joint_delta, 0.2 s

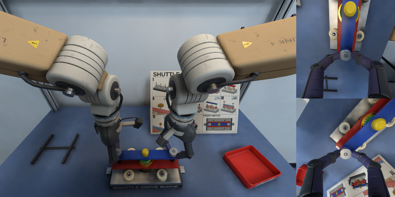R joints 124 5 -109 104 -67 27 146, 346 -85 129, 0 0 -100, 73 68 0, 22, tips 0 -19 145, 0 19 146. L joints 132 5 -119 108 -54 30 -160, 344 99 129, 0 0 -100, -99 -13 0, 22, tips 0 20 146, 0 -19 146. Torso joints 471. Base. Camera 112 -1 506, 81 -1 -59, -1 -100 0

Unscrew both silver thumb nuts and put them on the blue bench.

R524493467506543512299485t500526488i500464480 L481507524495468492700485t500474487i500537479 B500500500
